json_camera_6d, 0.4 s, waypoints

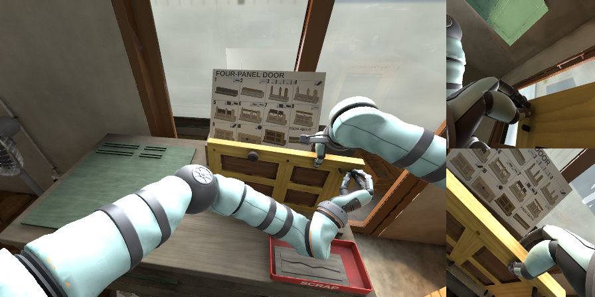R 255 31 538, 2 79 62, 26 -60 76, 16, tips 12 23 104, 19 51 105, 5 52 105. L 333 70 504, 31 -64 70, -78 25 57, 0, tips 13 -33 104, 20 -43 105, 5 -47 105. Base. Head 14 36. Camera 1460, -2 -78 -63
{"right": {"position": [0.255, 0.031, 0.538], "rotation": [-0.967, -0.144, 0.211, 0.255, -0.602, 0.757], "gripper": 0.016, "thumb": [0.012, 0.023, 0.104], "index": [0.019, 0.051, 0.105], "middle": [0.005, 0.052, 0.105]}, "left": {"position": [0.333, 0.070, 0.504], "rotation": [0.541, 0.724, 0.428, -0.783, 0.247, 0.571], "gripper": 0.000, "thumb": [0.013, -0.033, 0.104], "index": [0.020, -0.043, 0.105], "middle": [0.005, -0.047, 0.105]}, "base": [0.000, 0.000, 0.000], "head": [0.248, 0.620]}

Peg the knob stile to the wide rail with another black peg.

{"right": {"position": [0.255, 0.032, 0.539], "rotation": [-0.967, -0.143, 0.211, 0.254, -0.601, 0.758], "gripper": 0.001, "thumb": [0.016, 0.046, 0.096], "index": [0.018, 0.040, 0.101], "middle": [0.004, 0.042, 0.101]}, "left": {"position": [0.333, 0.068, 0.507], "rotation": [0.540, 0.724, 0.429, -0.783, 0.247, 0.570], "gripper": 0.000, "thumb": [0.012, -0.036, 0.103], "index": [0.020, -0.042, 0.106], "middle": [0.005, -0.045, 0.104]}, "base": [0.000, 0.000, 0.000], "head": [0.248, 0.621]}
